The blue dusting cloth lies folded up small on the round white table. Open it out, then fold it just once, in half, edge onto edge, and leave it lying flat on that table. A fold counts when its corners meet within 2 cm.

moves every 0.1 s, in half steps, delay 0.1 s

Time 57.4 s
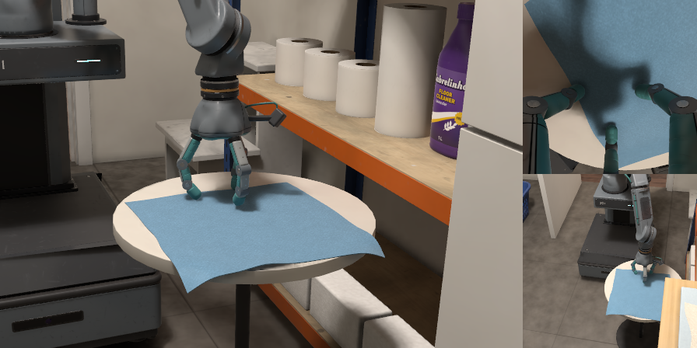C519 R486604535504600494457496410072t500455646i539522647m465523646e447479569

R478504526
R487498513
R492484501
R490466487501496498500
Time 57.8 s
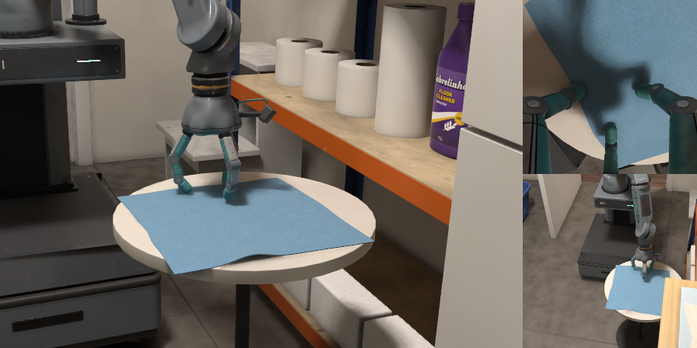C519 R483604540504600494457496410072t500455647i539522647m464523646e447476571

R487450466503490497500
R479448438504478495500
R470458405506464492500
R463472381510452490500
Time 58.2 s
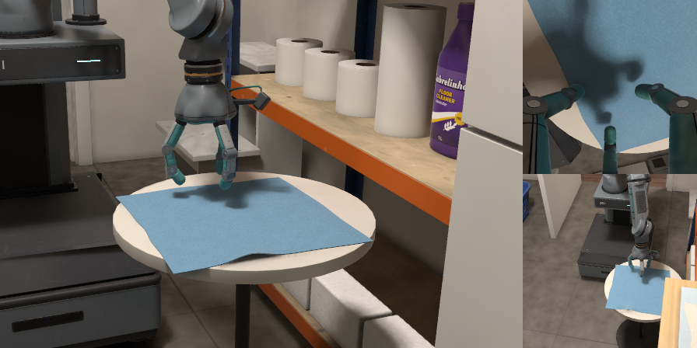C519 R480597534506600496463498407074t500455647i539522647m462523647e443472570

R459480367512446489500
R459486370512446489500
R464488384509452489500
R470490405508460491500
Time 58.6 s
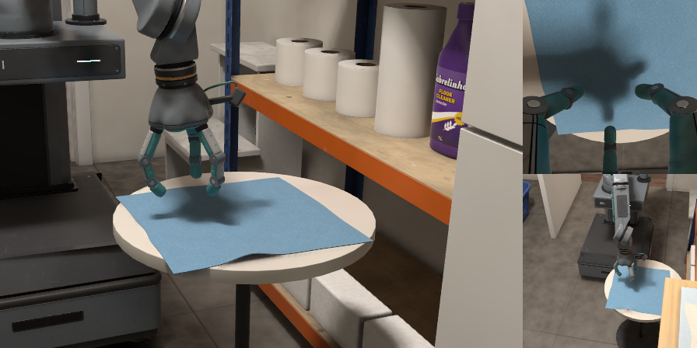C519 R474594514511599504490505401074t500455647i539522647m462523647e434476558

R478492430506470492500
R484494453502478494500
R490496474
hold
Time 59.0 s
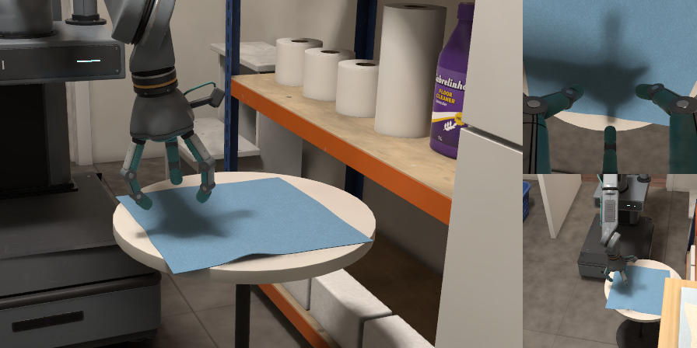C519 R471593503514599510507509401074t500455647i539522647m462523647e428484551

hold
hold
hold
Rt500515500i490495501m485508500
Rt500508504i494497503
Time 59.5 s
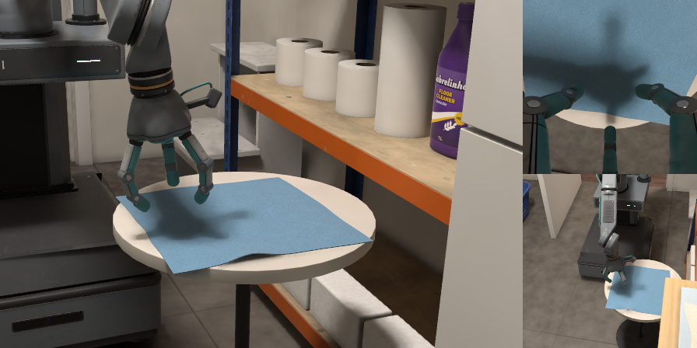C519 R470593502514599509509508401074t500455647i539522647m461523647e427484550

Rt500508503i494497502m485508499
Rt500511502i494496502m486508498
Rt500515499i492495501m489507498
Rt500516498i492495501m491505499
